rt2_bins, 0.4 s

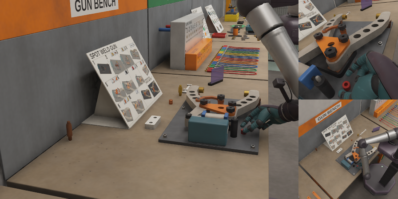R 232 347 36, 73 16 -67, 21 -98 -1, 19, tips 15 23 124, 15 71 125, 7 43 74, -10 41 66, -22 39 60. Base. Camera 192 1428 487, 31 -90 -32, -95 -32 -1

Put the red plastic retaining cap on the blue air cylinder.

0 128 128 123 128 128 128 204 128 128 128 128 128 128 128 128 128 128 128 128 128 128 128 128 128 128
